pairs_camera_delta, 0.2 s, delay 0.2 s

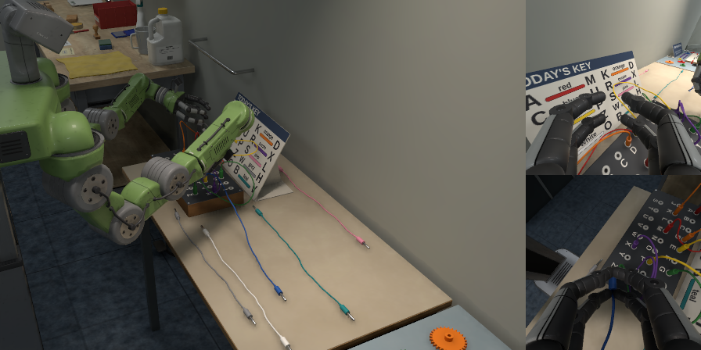R -191 -18 1839, -48 59 65, 50 -42 76, 0, tips 18 -6 145, 18 5 145, -18 7 146, -18 -10 147. L -211 -217 2080, 91 41 -10, -30 46 -83, 21, tips 18 19 147, 18 -19 146, -18 -19 147, -18 19 146. Base. Camera 1051, 1 -87 -49

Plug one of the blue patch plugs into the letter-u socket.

R: position x=-47 y=-48 z=+27 rotation rx=-5.3 ry=-9.8 rz=-24.0 thumb thumb_x=+0 thumb_y=+11 thumb_z=-6 index index_x=+0 index_y=-18 index_z=-10 middle middle_x=+0 middle_y=-21 middle_z=-11 ring ring_x=+0 ring_y=+22 ring_z=-11 | L: position x=+0 y=+0 z=+0 rotation rx=+0.0 ry=+0.1 rz=+0.0 thumb thumb_x=+0 thumb_y=+0 thumb_z=+0 index index_x=+0 index_y=+0 index_z=+0 middle middle_x=+0 middle_y=+0 middle_z=+0 ring ring_x=+0 ring_y=+0 ring_z=+0 | base forward=+0 left=+0 turn_left=+0.0
